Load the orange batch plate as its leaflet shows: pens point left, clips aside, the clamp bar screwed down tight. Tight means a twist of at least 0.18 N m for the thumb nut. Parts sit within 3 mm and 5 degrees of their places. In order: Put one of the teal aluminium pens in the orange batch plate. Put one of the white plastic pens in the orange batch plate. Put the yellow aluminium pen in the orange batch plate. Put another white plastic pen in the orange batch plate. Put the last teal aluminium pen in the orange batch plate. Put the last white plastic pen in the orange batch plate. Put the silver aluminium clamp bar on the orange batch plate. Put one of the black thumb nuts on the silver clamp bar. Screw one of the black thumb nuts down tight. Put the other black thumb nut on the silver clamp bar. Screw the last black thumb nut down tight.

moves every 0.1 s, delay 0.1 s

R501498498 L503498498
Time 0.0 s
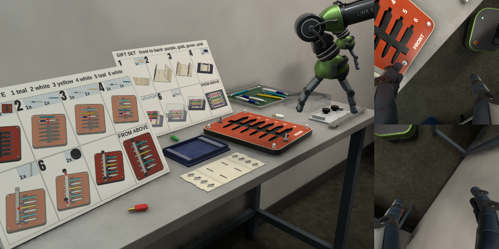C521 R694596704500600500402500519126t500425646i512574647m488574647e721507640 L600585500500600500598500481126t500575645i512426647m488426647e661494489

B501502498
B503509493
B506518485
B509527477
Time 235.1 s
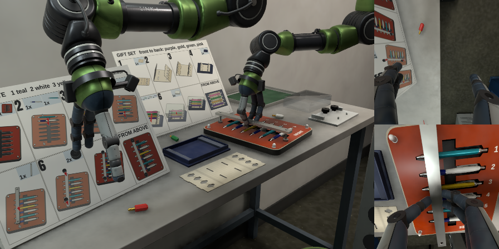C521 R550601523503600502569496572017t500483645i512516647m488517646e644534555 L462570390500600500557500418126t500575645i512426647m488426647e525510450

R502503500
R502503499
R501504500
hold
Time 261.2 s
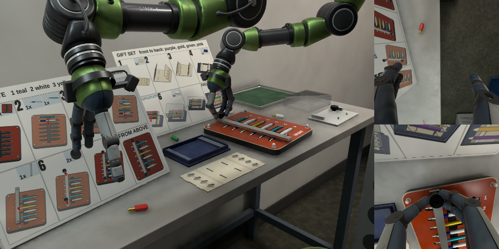C521 R528602544508599506579490561018t500480645i512513647m488516646e622527557 L462570390500600500557500418126t500575645i512426647m488426647e526510450

hold
hold
hold
hold
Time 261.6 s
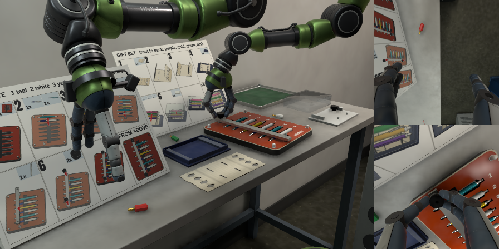C521 R528602543508600503595492530018t500480645i512513647m488516646e625529555 L462570390500600500557500418126t500575645i512426647m488426647e526510450

hold
Rt500506498i500495498m500495498
R501497499500497501500t500502499i500498499m500498499
R501496498500479500500t500499500i500501500m500501500
R502496498500459500500t500498500i500502500m500502500
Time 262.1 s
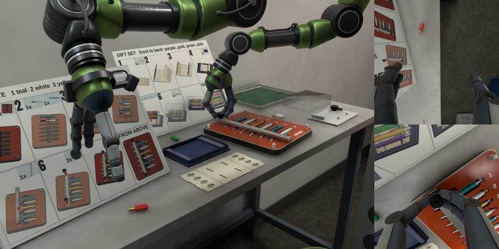C521 R528602543508600503595492530019t500479645i512514647m488516647e626529555 L462570390500600500557500418126t500575645i512426647m488426647e526510450

R501497498500441500500t500497500i500503500m500503500
R501498499499433501500t500496500i500503500m500504500
R501499499499429501500t500492500i500511499m500509500
R500499499498428501500t500494500
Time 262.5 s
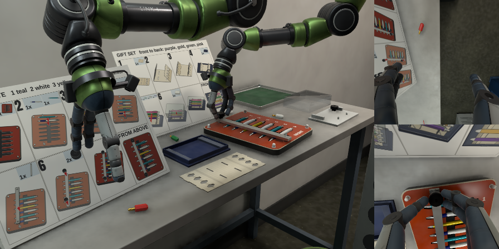C521 R529602543505600508562490578027t500475645i512518647m488519647e623528557 L462570389500600500557500418126t500575645i512426647m488426647e526510450

R501499499499427500500t500498501i500507500
R501498498499427500500i500503500
R502498499499427499500t500502500
R502498499499427499500
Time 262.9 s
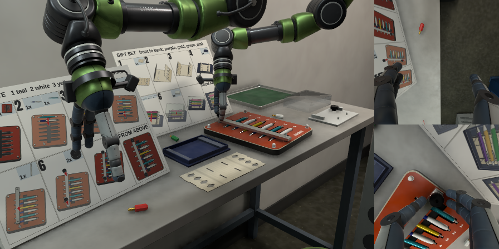C521 R528602543498600509489490599038t500472646i512526647m488526647e613522558 L462570390500600500557500418126t500575645i512426647m488426647e526510450

R503498499499427499500
R503498499499427499500
R503498500500427499500
R503498500500427499500
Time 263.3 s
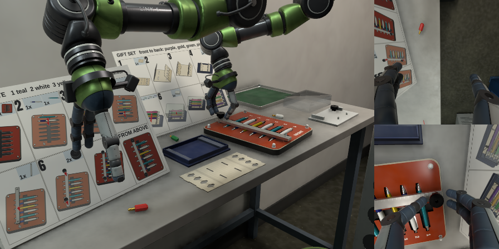C521 R528602543492600505423491563037t500473645i512527647m488526647e601514556 L462570390500600500557500418126t500575645i512426647m488426647e526510450

R503498500501427499500
R504497501501427499500
R504497501501427499500
R503498501501428499500
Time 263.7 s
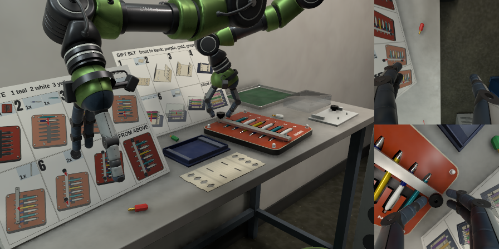C521 R528602543491600498401491490037t500473645i512527647m488526647e594506552 L462570390500600500557500418126t500575645i512426647m488426647e526510450

R503499501501428499500
R502499501501428500500
R502499502501427500500
R501499501501427500500
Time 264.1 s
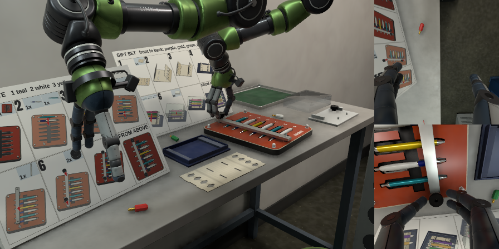C521 R528602543495600493437491423037t500473645i512527647m488526647e598510548 L462570390500600500557500418126t500575645i512426647m488426647e526510450

R501499501501427500500
R501498500501427500500
R501498500501427501500
R501498499501427501500
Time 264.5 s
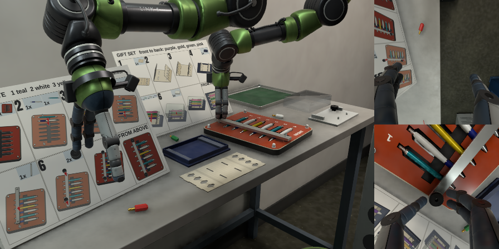C521 R528602543502600491509491401037t500473645i512527647m488526647e609519548 L462570390500600500557500418126t500575645i512426647m488426647e526510450

R501499500501427501500
R501499500501427501500
R501500500500428501500
R500499500500430501500
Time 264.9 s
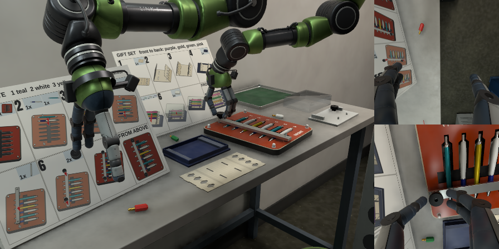C521 R528602543508600495577491437037t500473645i512527647m488526647e620526550 L462570390500600500557500418126t500575645i512426647m488426647e526510450

R499499500500447502500
R499499501
hold
hold
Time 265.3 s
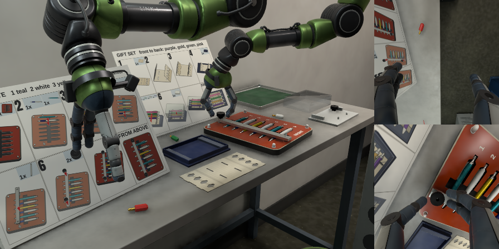C521 R528601543508600500599492485037t500473645i512527647m488526647e625528553 L462570390500600500557500418126t500575645i512426647m488426647e526510450

hold
hold
R502500501t500503500i500497500m500497500
R503500501500502500500t500504500i500495500m500495500
R503500502500517500500t500504500
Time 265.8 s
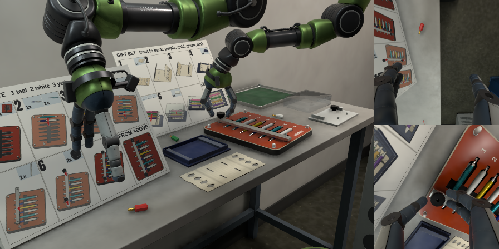C521 R528602543508600500599492487035t500474645i512525646m488525647e625529554 L462570390500600500557500418126t500575645i512426647m488426647e526510450

R503499501500533500500t500504500i500495500m500495500
R502499501500547500500t500504500i500495500m500495500
R501499500500554500500t500504500i500495500m500495500
R501499501500557500500t500499500i500495500m500495500
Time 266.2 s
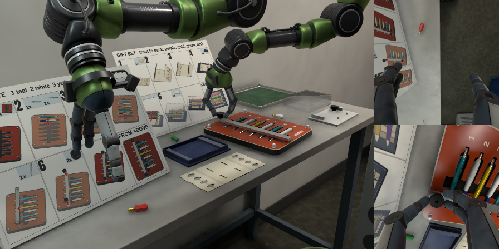C521 R529602543508600497589491456024t500478645i512520647m488519647e624528553 L462570390500600500557500418126t500575645i512426647m488426647e526510450

R501499501501558501500t500499500i500495500m500495500
R502499501501558501500i500495500m500495500
R501498500501557501500i500498500m500499500
R501498500501557500500t500503499i500499499m500497498
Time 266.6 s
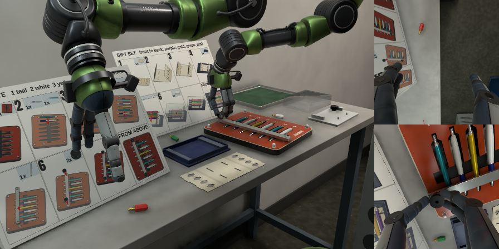C521 R529602543504600493547491412021t500478645i512515647m488517647e618525550 L462570390500600500557500418126t500575645i512426647m488426647e526510450

R501499500500558500500t500507498i500497498m500494497
R501499500500558500500t500509497i500494498m500492497
R501499500500558500500
R501498500500557499500
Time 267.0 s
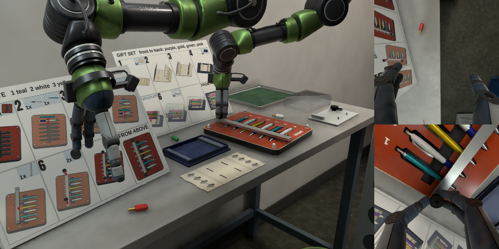C521 R529602543499600491488491401019t500480645i512514646m488516647e609519548 L462570390500600500557500418126t500575645i512426647m488426647e526510450

R501498500500557499500
R501498500500558499500
R501498500500558500500
R502497499500558500500
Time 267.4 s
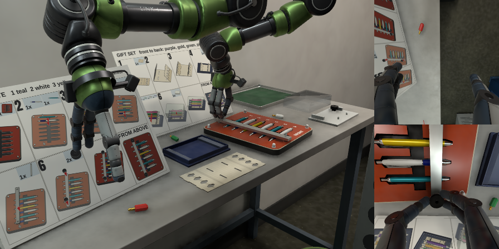C521 R529602543495600494433492426019t500480645i512514646m488516646e599511548 L462570390500600500557500418126t500575645i512426647m488426647e526510450

R502497499499558500500
R502498499499558500500
R502498499499558500500
R502498499499558500500
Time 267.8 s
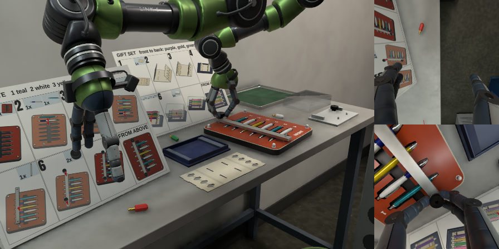C521 R528602543492600499403492479019t500479645i512514646m488516647e593505550 L462570390500600500557500418126t500575645i512426647m488426647e526510450

R502498499499558500500
R502498499498558500500
R502499499498558501500
R502499500498558501500
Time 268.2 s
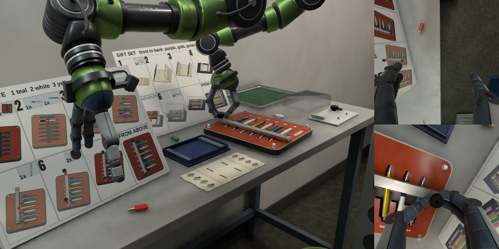C521 R528602543492600504408491539019t500480645i512514646m488516647e595508553 L462570390500600500557500418126t500575645i512426647m488426647e526510450

R502499500499558501500
R502499499499558501500
R502499499499558501500
R502499499498558501500
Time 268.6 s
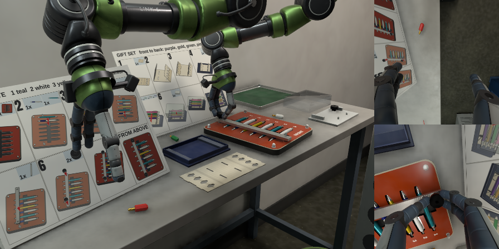C521 R528602543495600508448490585019t500480645i512514646m488516647e603515557 L462570390500600500557500418126t500575645i512426647m488426647e526510450

R501499499498558501500
R501499499498558501500
R501499499499558501500
R501499499499558501500
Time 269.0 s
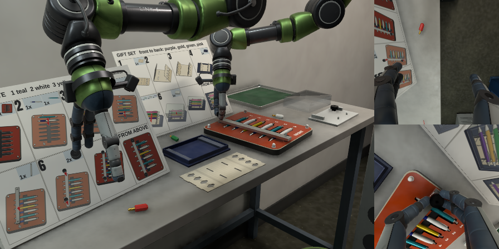C521 R528602543501600509506491599018t500480644i512514646m488516647e612522558 L462570390500600500557500418126t500575645i512426647m488426647e526510450

R501498499499558502500
R501498499499558502500
R501499499500558502500
R501499499500558502500
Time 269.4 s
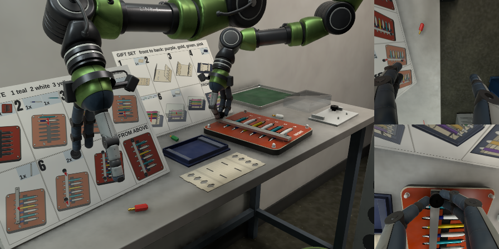C521 R528602543506600507563491577018t500480645i512514646m488516647e620526557 L462570390500600500557500418126t500575645i512426647m488426647e526510450

R500499499500555502500
R500499499499541502500
hold
hold
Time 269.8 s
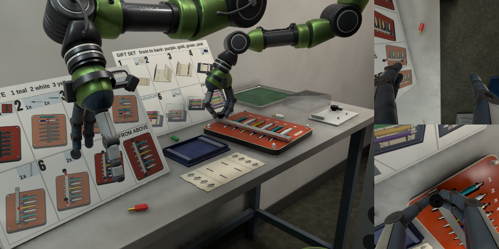C521 R528602543508600504594491534018t500480645i512514646m488516646e625528556 L462570390500600500557500418126t500575645i512426647m488426647e526510450

hold
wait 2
R500498498t500505499i500495498m500495499
Rt500502500i500498500m500498500
Rt500499500i500501500m500501500
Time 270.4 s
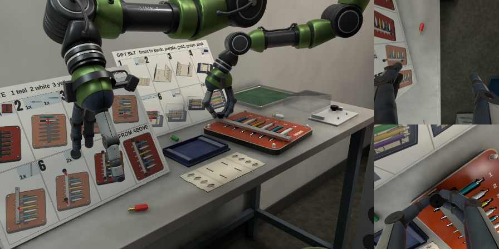C521 R528602543508600503595491529019t500479645i512514647m488516647e625529555 L462570390500600500557500418126t500575645i512426647m488426647e526510450

Rt500498500i500502500m500502500
Rt500496500i500503500m500503500
Rt500495500i500504500m500504500
R501498499t500494500i500511499m500508499
Rt500497500i500512499
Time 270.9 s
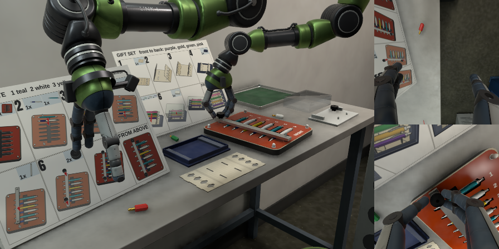C521 R528602543508600503595492529026t500476645i512518647m488519647e625529555 L462570390500600500557500418126t500575645i512426647m488426647e526510450

hold
R501499500500497500500i500503500
R501499500500480500500i500499500
R501499499501459500500
